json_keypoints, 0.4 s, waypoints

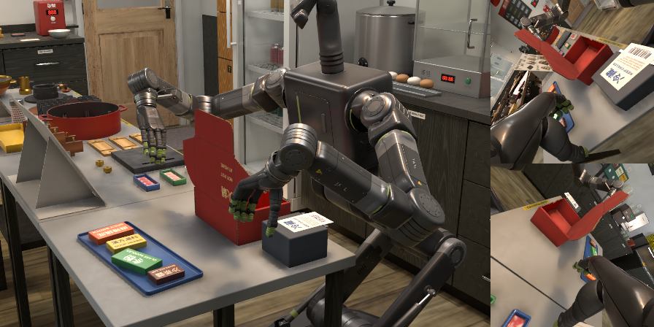R 470 -291 892, 20 0 -98, 0 100 0, 96, tips 15 -12 123, 21 106 124, 4 106 125, -13 107 122, -28 104 102. L 468 291 894, 21 0 -98, 0 100 0, 75, tips 15 -2 125, 21 -92 125, 4 -92 125, -12 -92 122, -28 -94 107. Base. Camera 1125 1367 1443, -48 -82 -31, -86 51 -1
{"right": {"points": [446.1, -291.0, 1009.5, 470.3, -348.8, 891.9, 470.6, -232.8, 892.2], "thumb": [15.0, -12.0, 123.1], "index": [21.1, 105.7, 124.2], "middle": [4.0, 106.2, 125.3], "ring": [-12.5, 106.7, 121.6], "little": [-28.2, 104.4, 102.2]}, "left": {"points": [442.5, 291.2, 1010.8, 467.5, 338.5, 893.4, 467.7, 243.8, 893.6], "thumb": [15.1, -2.1, 124.6], "index": [21.0, -91.8, 125.0], "middle": [4.1, -91.6, 125.3], "ring": [-12.4, -92.3, 121.6], "little": [-28.1, -93.9, 107.0]}, "base": [0.0, 0.0, 0.000]}

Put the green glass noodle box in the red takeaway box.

{"right": {"points": [445.5, -291.2, 1009.8, 469.8, -349.0, 892.2, 470.1, -233.0, 892.5], "thumb": [14.9, -11.9, 123.1]}, "left": {"points": [441.9, 291.1, 1011.2, 466.9, 338.4, 893.8, 467.2, 243.6, 893.9], "thumb": [15.2, -2.0, 124.6], "index": [21.0, -92.6, 125.5], "middle": [4.0, -92.2, 125.3], "ring": [-12.5, -92.1, 121.6]}, "base": [63.7, 0.0, -0.001]}
